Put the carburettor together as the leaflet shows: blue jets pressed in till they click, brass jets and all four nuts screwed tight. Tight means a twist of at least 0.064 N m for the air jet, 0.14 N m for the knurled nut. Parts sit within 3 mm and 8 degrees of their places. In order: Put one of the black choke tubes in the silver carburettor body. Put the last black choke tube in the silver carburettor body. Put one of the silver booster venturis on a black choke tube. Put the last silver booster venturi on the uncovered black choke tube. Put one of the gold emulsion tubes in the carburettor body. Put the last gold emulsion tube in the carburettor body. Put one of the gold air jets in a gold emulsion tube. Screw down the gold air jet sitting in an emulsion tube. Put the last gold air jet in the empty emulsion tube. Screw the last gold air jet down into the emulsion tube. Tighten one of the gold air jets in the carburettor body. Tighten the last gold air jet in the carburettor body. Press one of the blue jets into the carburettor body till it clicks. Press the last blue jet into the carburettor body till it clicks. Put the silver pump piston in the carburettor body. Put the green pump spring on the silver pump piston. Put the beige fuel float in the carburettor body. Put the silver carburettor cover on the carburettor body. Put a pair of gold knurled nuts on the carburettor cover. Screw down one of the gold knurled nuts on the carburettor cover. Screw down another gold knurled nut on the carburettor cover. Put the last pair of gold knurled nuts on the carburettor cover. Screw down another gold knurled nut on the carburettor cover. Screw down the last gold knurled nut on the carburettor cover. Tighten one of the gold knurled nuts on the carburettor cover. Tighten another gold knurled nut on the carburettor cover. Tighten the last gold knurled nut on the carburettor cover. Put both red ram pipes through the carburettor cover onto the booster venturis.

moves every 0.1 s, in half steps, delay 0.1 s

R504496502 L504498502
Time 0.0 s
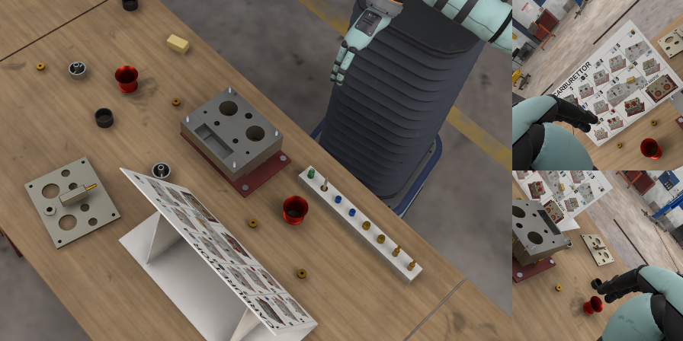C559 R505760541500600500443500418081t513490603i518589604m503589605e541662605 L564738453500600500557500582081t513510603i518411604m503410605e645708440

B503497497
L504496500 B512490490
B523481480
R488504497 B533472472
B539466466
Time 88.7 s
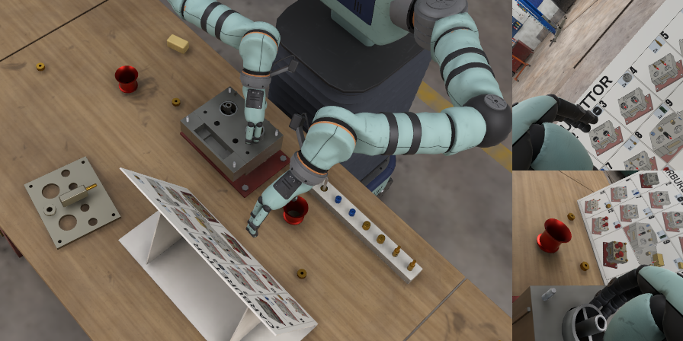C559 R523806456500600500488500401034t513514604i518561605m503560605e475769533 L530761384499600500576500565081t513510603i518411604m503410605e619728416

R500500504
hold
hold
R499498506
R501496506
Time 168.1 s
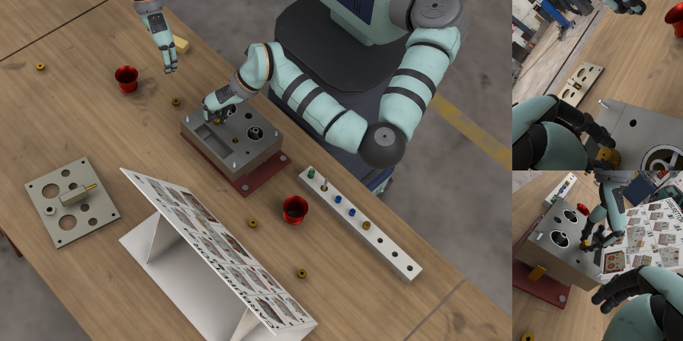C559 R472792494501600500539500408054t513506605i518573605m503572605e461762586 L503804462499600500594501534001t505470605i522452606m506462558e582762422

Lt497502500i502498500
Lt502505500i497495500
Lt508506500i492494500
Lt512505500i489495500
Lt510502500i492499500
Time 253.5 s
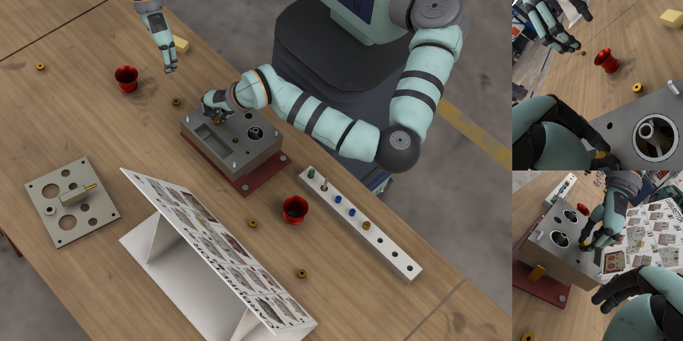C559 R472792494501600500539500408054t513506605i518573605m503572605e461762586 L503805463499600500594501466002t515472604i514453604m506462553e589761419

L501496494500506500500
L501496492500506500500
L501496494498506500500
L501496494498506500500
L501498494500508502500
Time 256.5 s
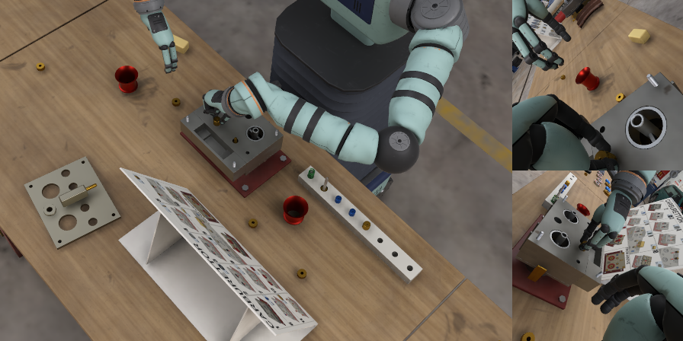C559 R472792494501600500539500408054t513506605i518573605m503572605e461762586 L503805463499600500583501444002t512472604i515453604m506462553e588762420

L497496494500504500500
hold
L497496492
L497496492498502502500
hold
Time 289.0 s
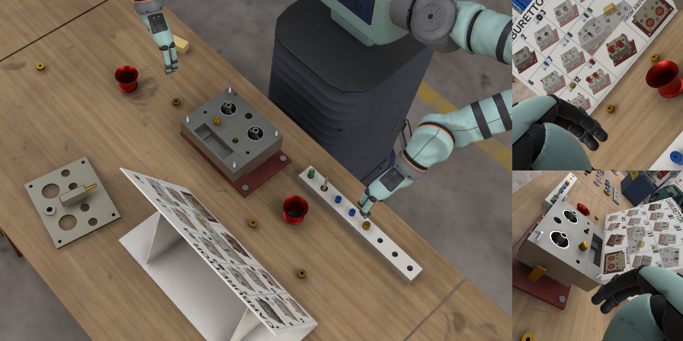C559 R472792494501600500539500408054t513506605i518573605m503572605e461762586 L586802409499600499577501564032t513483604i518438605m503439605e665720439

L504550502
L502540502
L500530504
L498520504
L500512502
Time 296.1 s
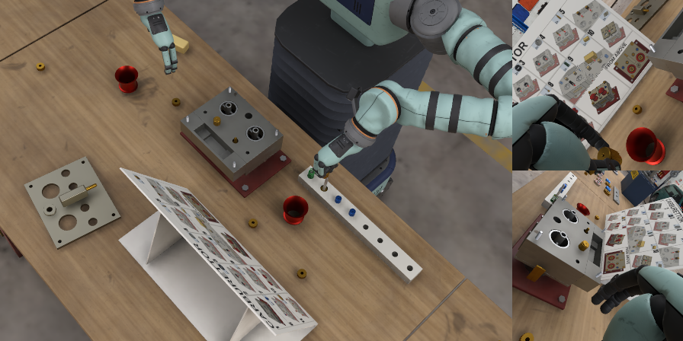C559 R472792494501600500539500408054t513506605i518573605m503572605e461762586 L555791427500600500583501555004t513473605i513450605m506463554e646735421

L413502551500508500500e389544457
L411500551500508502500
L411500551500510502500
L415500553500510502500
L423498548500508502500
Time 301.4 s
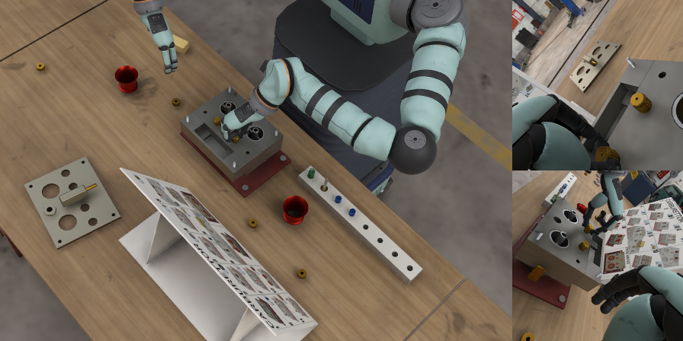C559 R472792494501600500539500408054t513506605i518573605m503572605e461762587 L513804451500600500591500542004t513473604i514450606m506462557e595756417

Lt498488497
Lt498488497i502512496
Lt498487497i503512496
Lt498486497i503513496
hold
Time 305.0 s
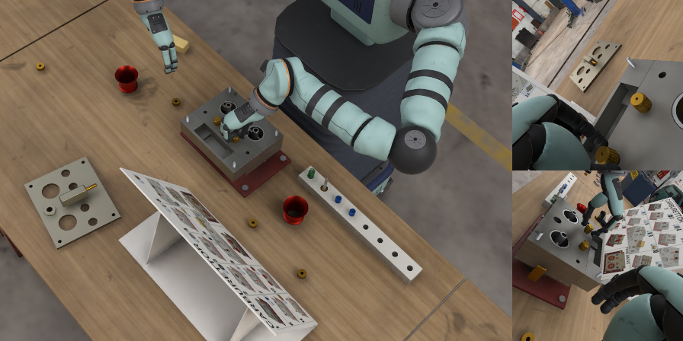C559 R472792494501600500539500408054t513506605i518573605m503572605e461762587 L513804451500600500591500542008t513475604i513447605m506462558e595756417

Lt501487497i502514497
Lt498488497
hold
Lt498488497
Lt499487497i503513496
Lt498486497
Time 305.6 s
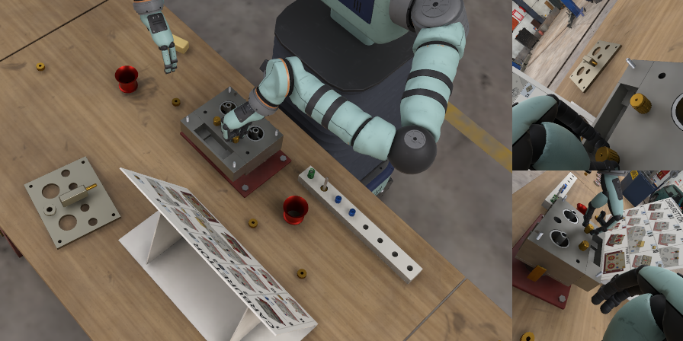C559 R472792494501600500539500408054t513506605i518573605m503572605e461762587 L513804452500600500591500542005t512473604i514450606m506462558e595756417

Li503513496
Lt499486497i502513496
Lt501486497i501513496
Lt502486497
Lt496498499i502501499
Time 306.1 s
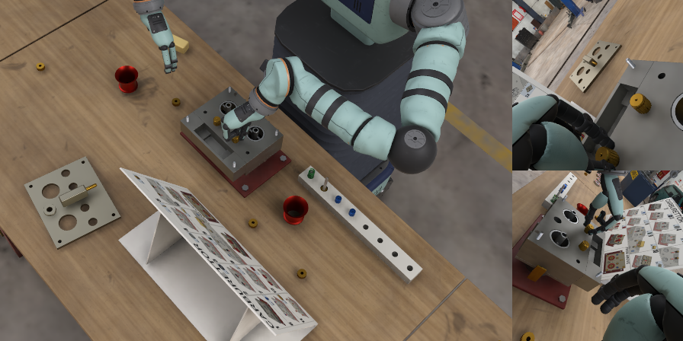C559 R472792494501600500539500408054t513506605i518573605m503572605e461762587 L513804452500600500591500542001t507471605i520453606m506462558e595756417

Lt494500499i504498499
Lt495501499
Lt500503500i500496500
Lt507506500i494494501
Lt511506500i490494500
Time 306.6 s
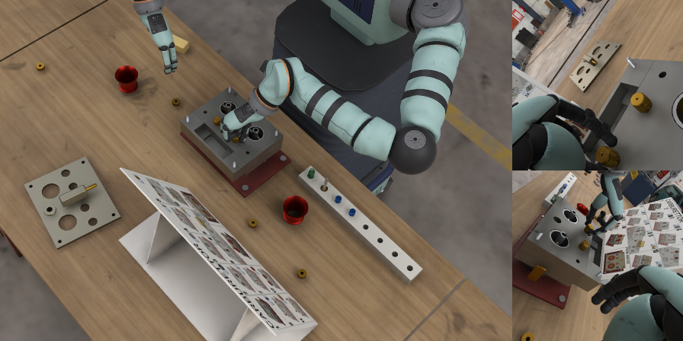C559 R472792494501600500539500408054t513506605i518573605m503572605e461762587 L513804451500600500591500542004t502472604i523450605m506462558e595756417

Lt510503500i490497500
Lt507498499i495503499
Lt503491498i499510498
Lt501486497i501514497
Lt498488497i502513497
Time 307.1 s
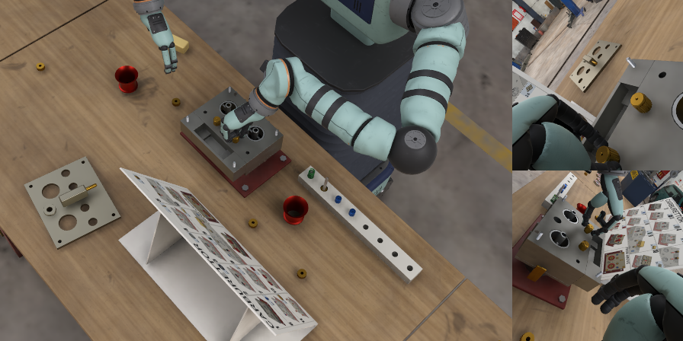C559 R472792494501600500539500408054t513506605i518573605m503572605e461762587 L513804451500600500591500542006t514474604i513449605m506462558e595756417

hold
Lt498488497
Lt498488497i502512496
Lt498487497i503513496
Lt498486497
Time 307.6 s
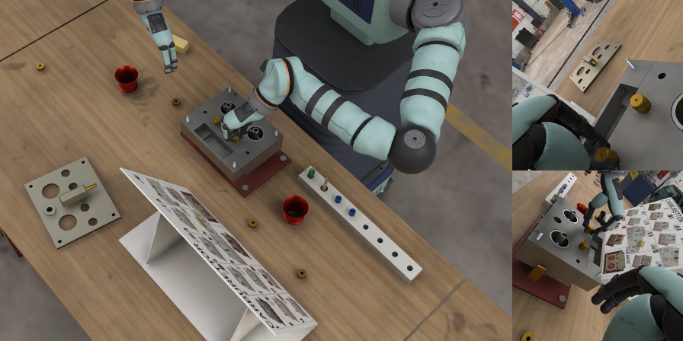C559 R472792494501600500539500408054t513506605i518573605m503572605e461762587 L513804452500600500591500542004t512473604i515450606m506462558e595756417

Li502513496
Lt500486497
Lt501486497i500513496
Lt496497499i503502499
Lt494499499i504500499
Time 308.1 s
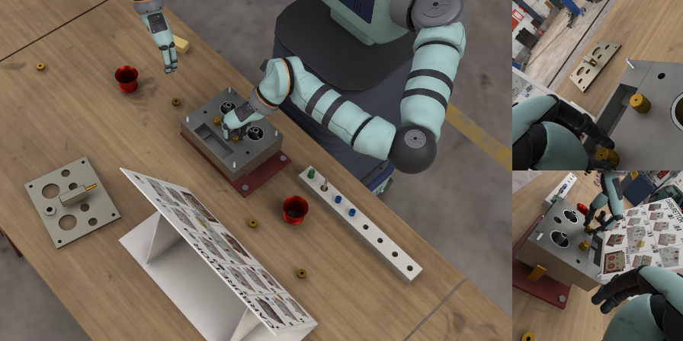C559 R472792494501600500539500408054t513506605i518573605m503572605e461762587 L513804452500600500591500542001t507471605i520453606m506462558e595756417

Lt494501499i504498499
Lt498502499i501497500
Lt504505500i496494500
Lt510506500i491494500
Lt512505500i490496500
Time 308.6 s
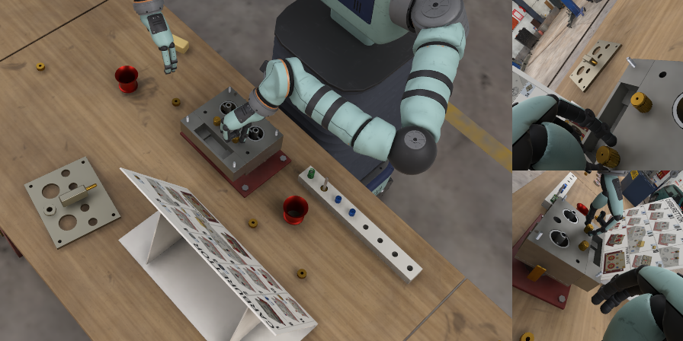C559 R472792494501600500539500408054t513506605i518573605m503572605e461762587 L513804451500600500591500542006t504473604i522449605m506462558e595756417

Lt508500500i493500500
Lt504493499i497507499
Lt502488498i501513498
Lt501487497i502514497
Lt498488497
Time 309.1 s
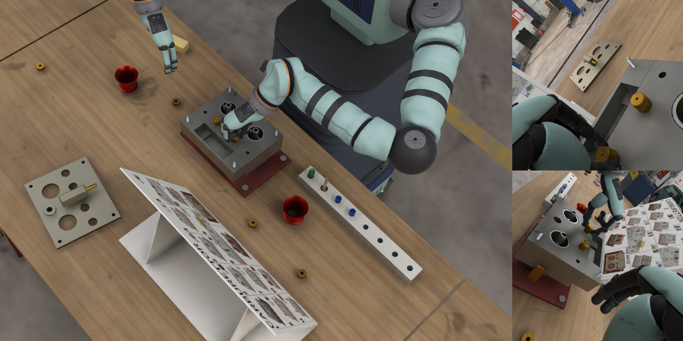C559 R472792494501600500539500408054t513506605i518573605m503572605e461762587 L513804451500600500591500542005t514473604i513449606m506462558e595756417

hold
Lt497488496i502513495
Lt498487496i503513495
hold
Lt498486497i503513496
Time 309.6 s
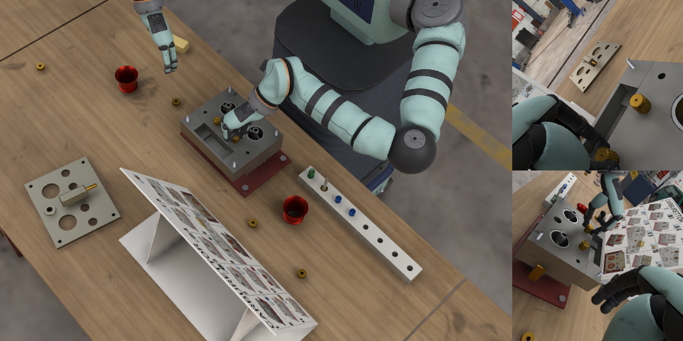C559 R472792494501600500539500408054t513506605i518573605m503572605e461762587 L513804452500600500591500542004t511473604i515450606m506462558e595756417

hold
Lt500485497i501513496
hold
Lt495498499i503501499
Lt494501500i504498500
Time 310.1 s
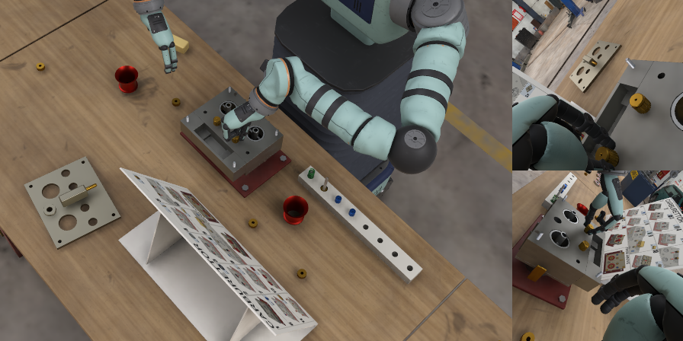C559 R472792494501600500539500408054t513506605i518573605m503572605e461762587 L513804452500600500591500542000t506470605i521453606m506462558e595756417

Lt496502500i503497500
Lt501504500i498495500
Lt508505500i493494500
Lt511505499i489495500
Lt510502499i492498500
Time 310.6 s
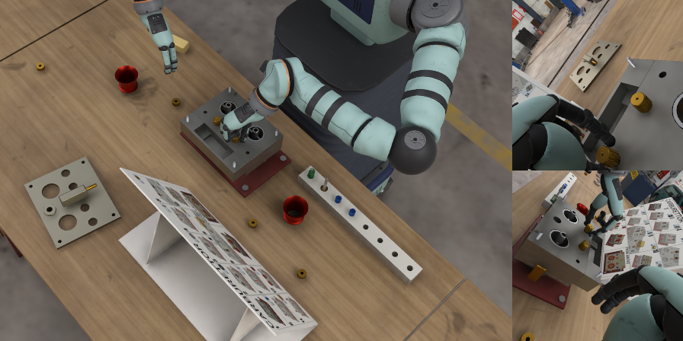C559 R472792494501600500539500408054t513506605i518573605m503572605e461762587 L513804451500600500591500542007t506474605i519447606m506462558e595756417

Lt506497499i496504499
Lt503490498i500511498
Lt501487497i502514497
Lt498488497i502513497
hold
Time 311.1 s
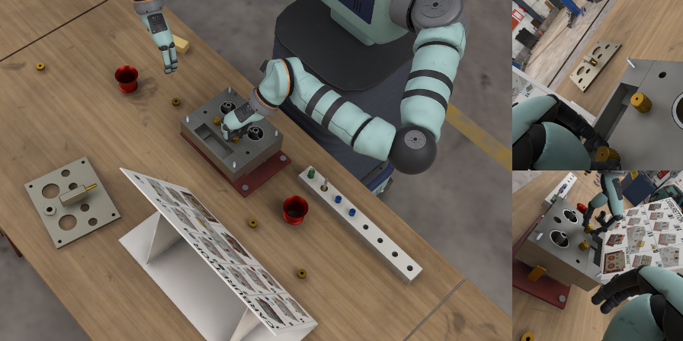C559 R472792494501600500539500408054t513506605i518573605m503572605e461762587 L513804451500600500591500542005t514473604i514449606m506462558e595756417

Lt498488497i502513496
Lt498488497
Lt498487497i503513496
Lt498486497
hold
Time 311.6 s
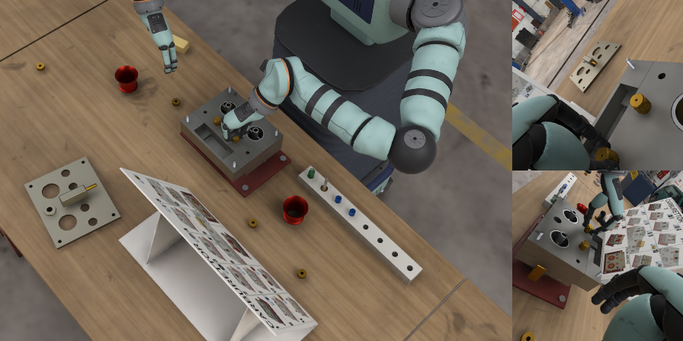C559 R472792494501600500539500408054t513506605i518573605m503572605e461762587 L513804452500600500591500542004t511472605i516450606m506462558e595756417

Lt500486497i501513496
Lt501486497
Lt495497499i503502499
Lt494500499i504499499
L502500498i504498499
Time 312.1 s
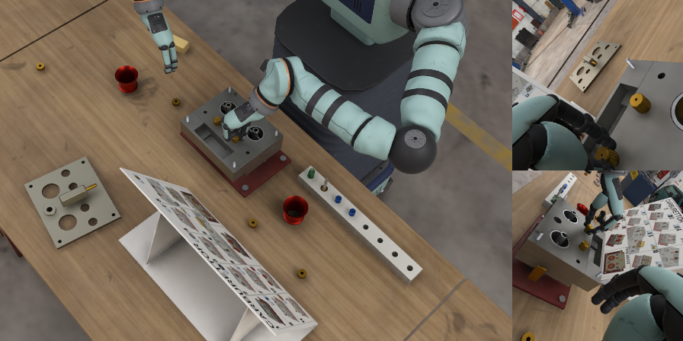C559 R472792494501600500539500408054t513506605i518573605m503572605e461762587 L513804452500600500591500542001t505471605i522453606m506462558e595756417

Lt499503500i501496500
Lt505505500i495494500
Lt510506500i490494500
Lt511504500i490496500
Lt508499499i494502500
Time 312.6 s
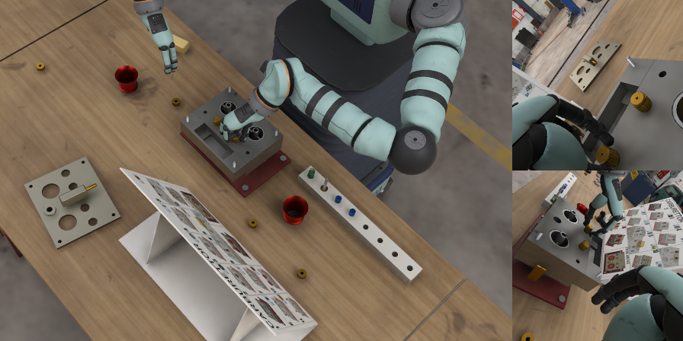C559 R472792494501600500539500408054t513506605i518573605m503572605e461762587 L513805451500600500591500542009t508475604i517446605m506462558e595757417

Lt504492498i498508499
Lt501487497i501514497
Lt498487497i502513496
hold
Li502512496
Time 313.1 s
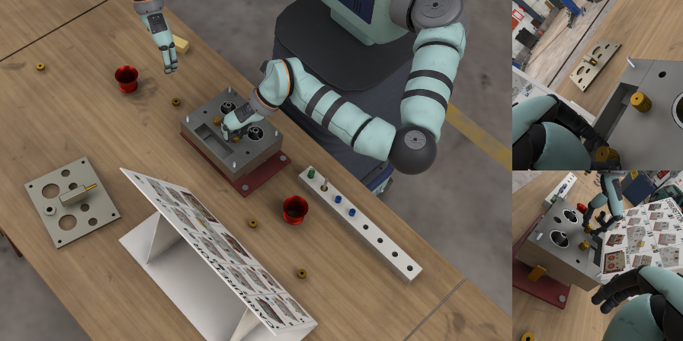C559 R472792494501600500539500408054t513506605i518573605m503572605e461762587 L513804451500600500591500542005t513473604i513449606m506462558e595757417

Lt498488497i502513496
Lt499487497i503513496
hold
Lt500486497i503513496
Lt501486497i501513496
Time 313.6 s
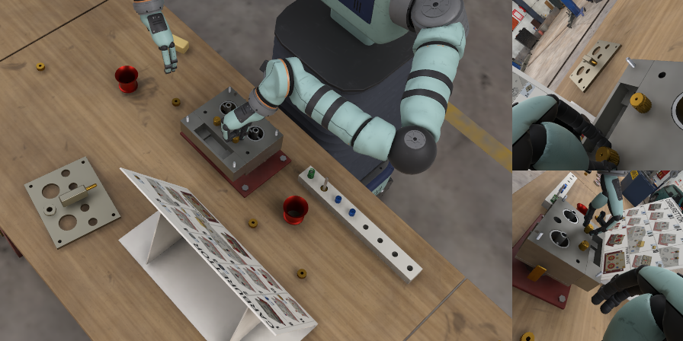C559 R472792494501600500539500408054t513506605i518573605m503572605e461762587 L513804451500600500591500542003t508472604i517451606m506462558e595757417

Lt502486497
Lt498497500i502502500
Lt496500500i503500500
Lt496501499i505498499
Lt498502499i502497499
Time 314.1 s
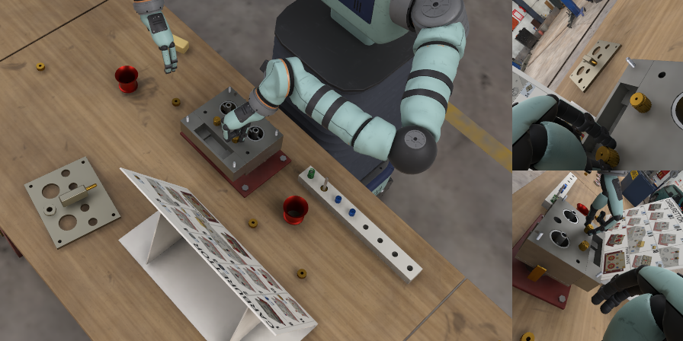C559 R472792494501600500539500408054t513506605i518573605m503572605e461762587 L513804451500600500591500542001t503470605i522452606m506462558e595757417

Lt503505500i497495500
Lt509506500i492494500
Lt511505500i489496500
Lt509501500i492499500
Lt505495499i497506499
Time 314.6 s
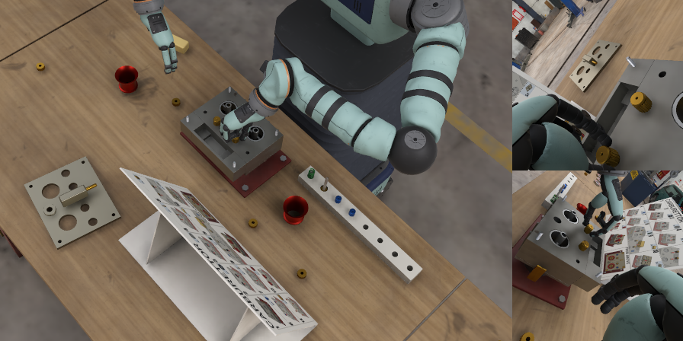C559 R472792494501600500539500408054t513506605i518573605m503572605e461762587 L513804451500600500591500542009t511476604i515446605m506462558e595757417

Lt502489498i500512498
Lt501487497i502514497
Lt498488497
Li502512496
Li503512496
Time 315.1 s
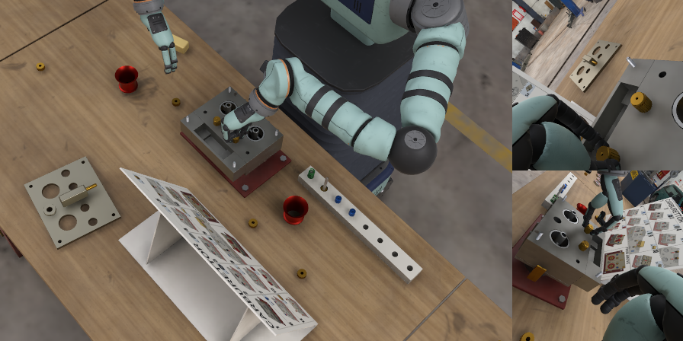C559 R472792494501600500539500408054t513506605i518573605m503572605e461762587 L513804451500600500591500542004t513473604i513450606m506462558e595757417

Lt499488497
Lt499487497i503513496
Lt499486497i502513496
hold
Lt502486497i501513496
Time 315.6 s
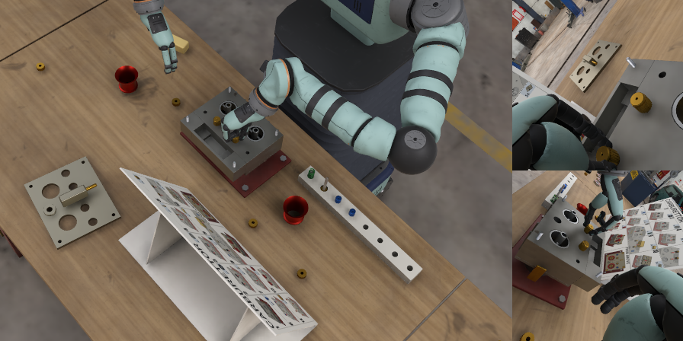C559 R472792494501600500539500408054t513506605i518573605m503572605e461762587 L513804451500600500591500542002t508471605i518451606m506462558e595757417

Lt503486497
Lt497498499i503501499
Lt495501499i504498499
Lt496502500
Lt500504500i499496500
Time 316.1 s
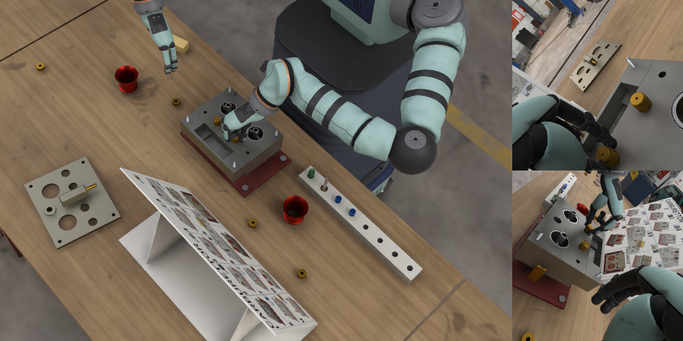C559 R472792494501600500539500408054t513506605i518573605m503572605e461762587 L513805451500600500591500542000t502470604i523452605m506462558e595757417

Lt507506500i494494500
Lt511506500i489494500
Lt511503500i491497500
Lt507498499i495503499
Lt503491498i499510498
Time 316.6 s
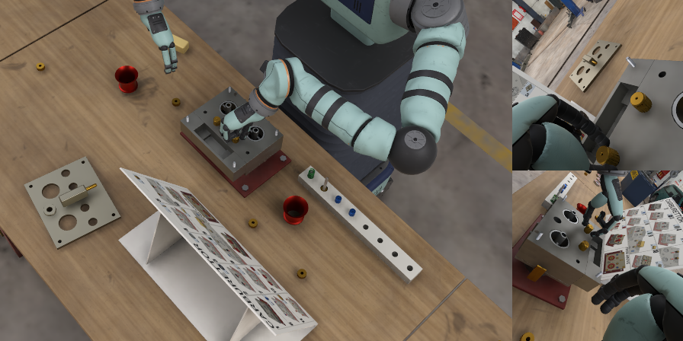C559 R472792494501600500539500408054t513506605i518573605m503572605e461762587 L513804451500600500591500542010t512476604i514446605m506462558e595757417

Lt501487497i501514497
Lt498488497i502513497
hold
Lt498488497
Li503512496
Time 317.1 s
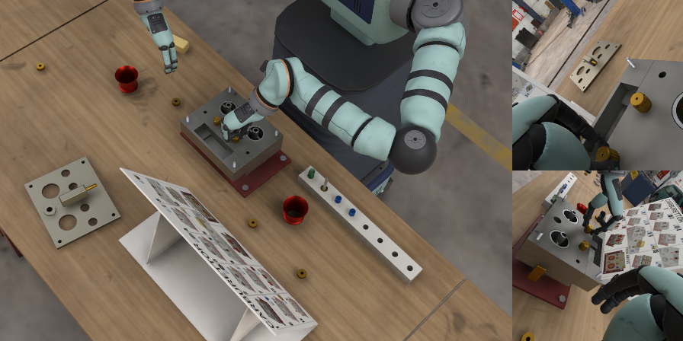C559 R472792494501600500539500408054t513506605i518573605m503572605e461762587 L513804451500600500591500542004t512473604i513450606m506462558e595757417

Lt499487497
Lt499486497i503513496
Li502513496
Lt500486497
Li500513496
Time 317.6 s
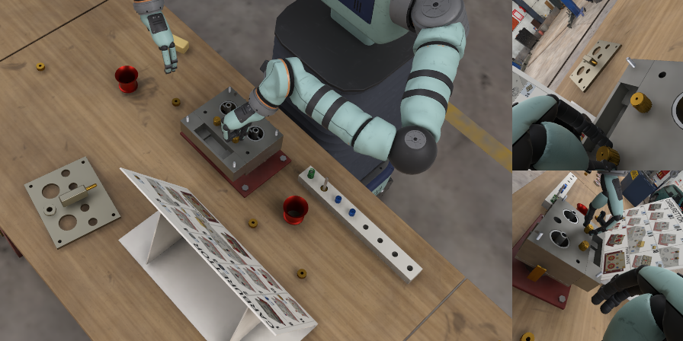C559 R472792494501600500539500408054t513506605i518573605m503572605e461762587 L513804451500600500591500542002t508471605i519451606m506462558e595756417

Lt497497499i503502499
Lt495500499i504500499
Lt495501500i504498500
Lt499503500i501497500
Lt504505500i496495500
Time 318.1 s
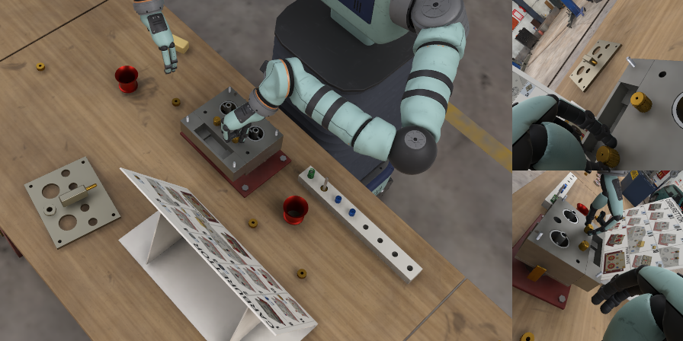C559 R472792494501600500539500408054t513506605i518573605m503572605e461762587 L513805451500600500591500542002t501471604i524452606m506462558e595757417

Lt510506500i491494500
Lt512505500i490495500
Lt509500500i493500500
Lt504493499i497507499
Lt502487497i501513497
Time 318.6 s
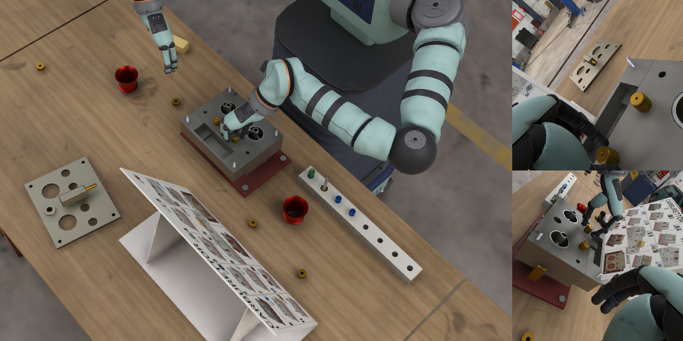C559 R472792494501600500539500408054t513506605i518573605m503572605e461762587 L513804451500600500591500542009t513476604i513446606m506462558e595757417

Lt501487497i502514497
Lt498488497
Li502512496
hold
Lt498487496i503512495
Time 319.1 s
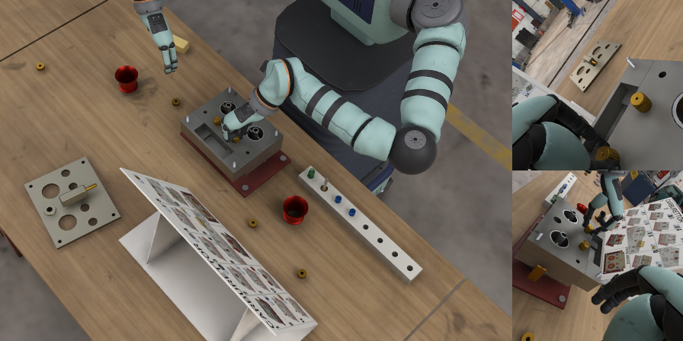C559 R472792494501600500539500408054t513506605i518573605m503572605e461762587 L513804451500600500591500542004t512473604i514450606m506462558e595757417

Li503512496
Lt499486497i503513496
Lt500486497
Lt501486497
Lt502486497i499513496
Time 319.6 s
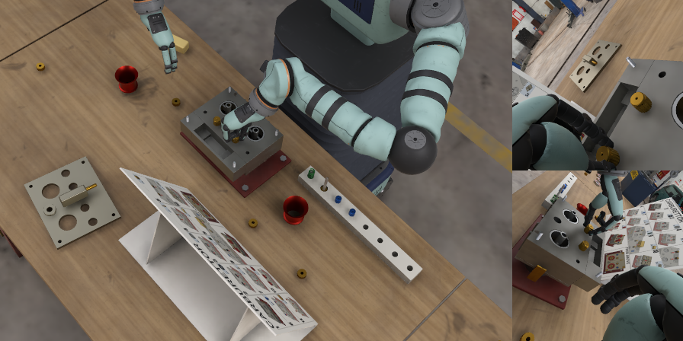C559 R472792494501600500539500408054t513506605i518573605m503572605e461762587 L513804451500600500591500542002t507471605i519452606m506462558e595757417

Lt496498499i504501499
Lt494500499i505499499
Lt496502499i503497499
Lt501505500i498495500
Lt508506500i493494500
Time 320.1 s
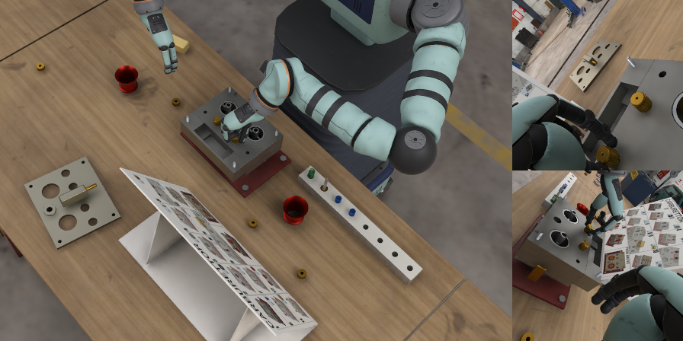C559 R472792494501600500539500408054t513506605i518573605m503572605e461762587 L513805451500600500591500542002t501471604i524451605m506462558e595757417

Lt511505500i489495500
Lt510502500i492498500
Lt506496499i496504499
Lt503490498i500511498
Lt501486497i501514497
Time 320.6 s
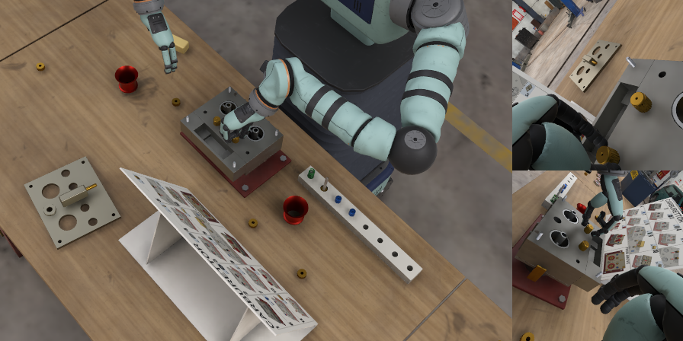C559 R472792494501600500539500408054t513506605i518573605m503572605e461762587 L513804451500600500591500542007t513474604i513448605m506462558e595757417

Lt498488497
Li502512497
hold
Lt499488497i503512496
Lt499487497
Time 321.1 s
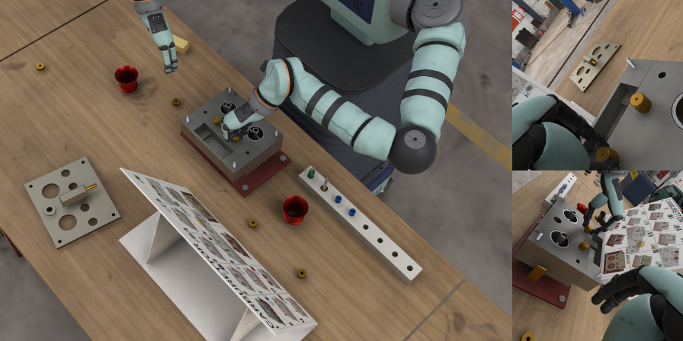C559 R472792494501600500539500408054t513506605i518573605m503572605e461762587 L513804451500600500591500542004t512473604i513450606m506462558e595757417

Li503513496
Lt499486497i503513496
Lt500485497
Li500513496
Lt496497499i502502499
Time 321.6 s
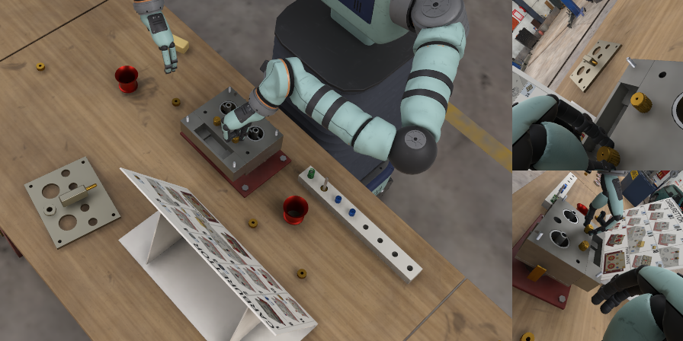C559 R472792494501600500539500408054t513506605i518573605m503572605e461762587 L513804451500600500591500542001t506471605i520452606m506462558e595756417

Lt495500499i504499499
Lt495501499i504498499
Lt500504500i501496500
Lt506506500i495494500
Lt511506500i490495500
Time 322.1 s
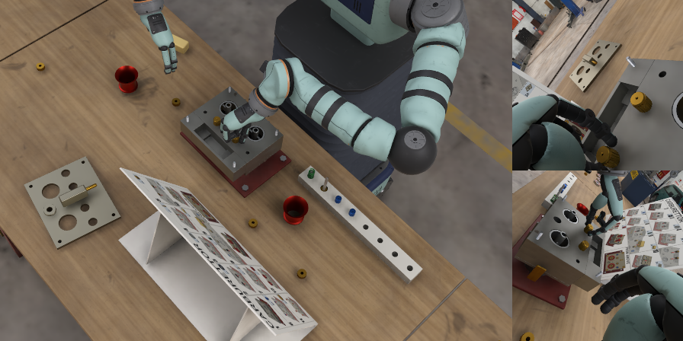C559 R472792494501600500539500408054t513506605i518573605m503572605e461762587 L513805451500600500591500542003t502472604i524450605m506462558e595757417

Lt511504500i490496500
Lt507499500i494502500
Lt503492499i498508499
Lt501487497i501514497
Lt498488497i502513497
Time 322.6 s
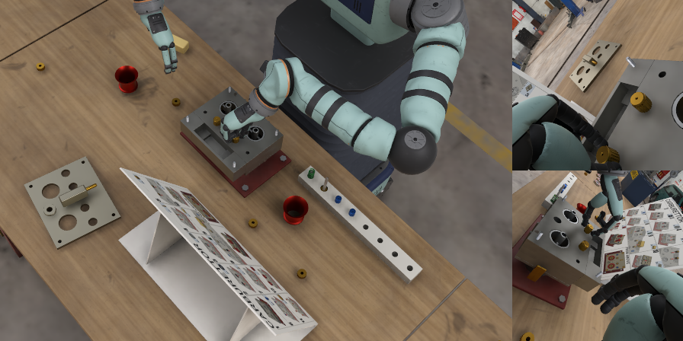C559 R472792494501600500539500408054t513506605i518573605m503572605e461762587 L513805451500600500591500542006t513474604i513449605m506462558e595757417

hold
Lt498488497i502512496
Li503512496
Lt499487497
hold
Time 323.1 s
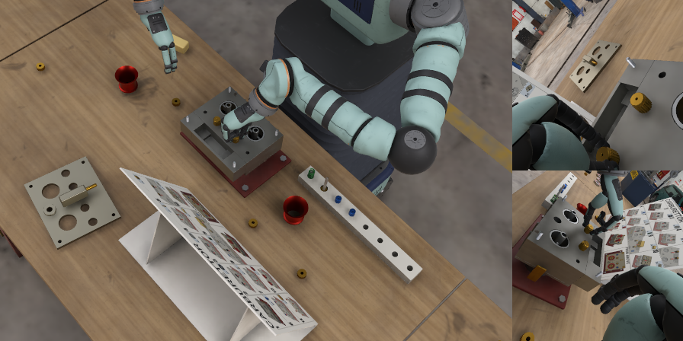C559 R472792494501600500539500408054t513506605i518573605m503572605e461762587 L513804451500600500591500542004t511473604i515450606m506462558e595757417

Lt500486497i502513496
hold
Lt501486497
Lt497497499i502503499
Lt496499499i504500499
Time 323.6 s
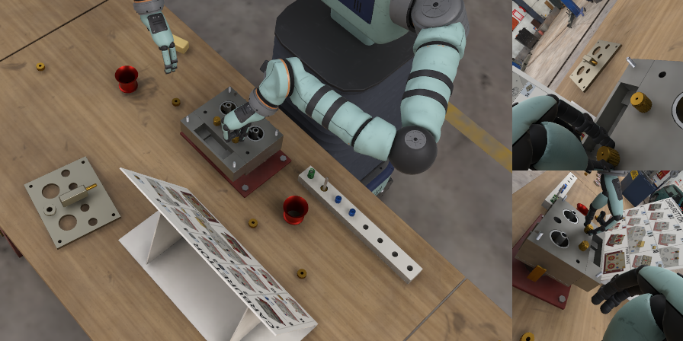C559 R472792494501600500539500408054t513506605i518573605m503572605e461762587 L513804451500600500591500542001t506471605i520452606m506462558e595757417

Lt495501499i505499499
Lt498502500i502497500
Lt503505500i497495500
Lt508506500i491494500
Lt511505500i489496500
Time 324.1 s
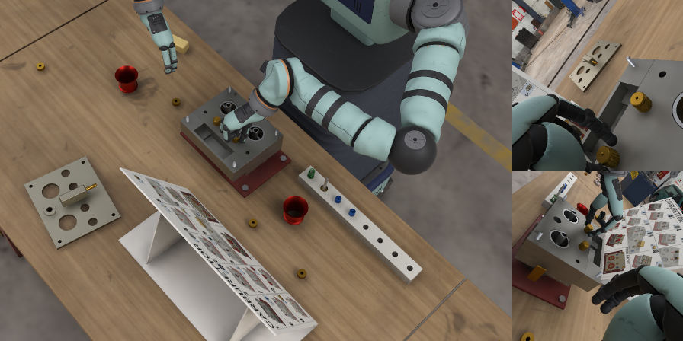C559 R472792494501600500539500408054t513506605i518573605m503572605e461762587 L513805451500600500591500542005t503473604i522449605m506462558e595757417

L502498502t509501500i492499500
Lt505495499i497506499
Lt502489498i500512498
Lt501486497i502514497
Lt498488497
